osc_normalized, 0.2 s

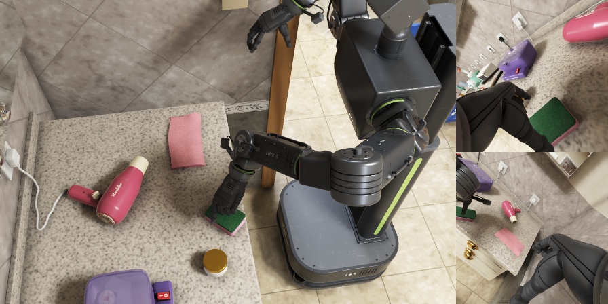R 337 -86 302, 0 0 -100, 100 0 0, 81, tips 13 -10 103, 18 89 104, 3 90 105, -11 90 102, -24 88 86. L 508 245 75, -1 0 -100, -70 -71 0, 60, tips 13 11 103, 13 -87 105, 5 -37 62, -8 -33 55, -18 -32 50. Camera 582 814 1128, -8 -57 -82, -99 15 0

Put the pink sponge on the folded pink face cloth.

[0.000, 0.000, 0.000, 0.000, 0.000, 0.000, -1.00, 0.000, 0.000, 0.000, 0.000, 0.000, 0.000, 0.000, 0.000, 0.000, 0.000, 0.000, 0.000, 0.000, 0.000, 0.000, 0.000, 0.000, 0.000, 0.000, 0.000, 0.000, -0.59, 0.000, 0.000, 0.000, 0.019, 0.003, 0.003, -0.009, -0.115, 0.177, -0.012, -0.053, 0.168, 0.002, -0.003, 0.114]
